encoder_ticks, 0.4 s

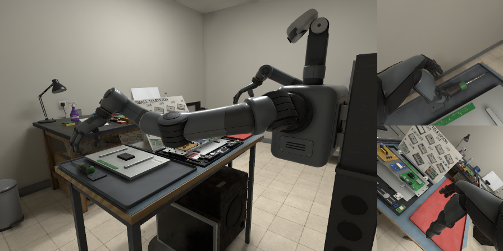R joints 5 86 23 112 -88 80 -172, 467 -310 222, 0 0 -100, 96 28 0, 96, tips 17 -13 122, 29 106 123, 6 107 125, -18 107 121. L joints 58 58 -42 63 34 -92 105, 702 530 119, 25 1 -97, 3 -100 0, 57, tips 17 -10 124, 27 -83 125, 6 -84 125, -16 -84 121. Torso joints 577. Base. Camera -131 809 370, 67 -71 -22, -73 -69 -1
2105,3025,2307,3326,1041,2963,90,96,17,-13,122,29,106,123,6,107,125,-18,107,121,2710,2705,1569,2764,2440,998,3242,57,17,-10,124,27,-83,125,6,-84,125,-16,-84,121,577,0,0,2048

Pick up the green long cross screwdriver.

2105,3025,2307,3326,1042,2964,90,96,17,-13,122,29,106,124,6,107,125,-18,107,121,2741,2661,1547,2675,2425,1019,3264,57,17,-10,124,27,-84,125,6,-84,125,-16,-84,121,577,0,0,2048
